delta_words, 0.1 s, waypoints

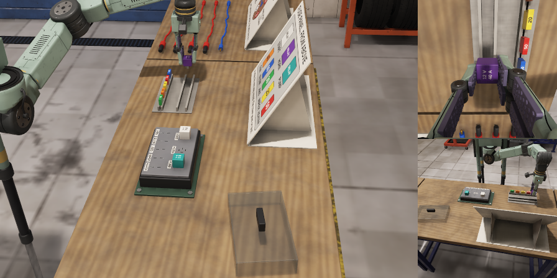R -82 772 1555, 0 100 0, -99 0 11, 27. Base. Camera 1757, -1 58 82, 100 2 0

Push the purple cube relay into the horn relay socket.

R left 1 up 20 near 31 cw 9 close 8
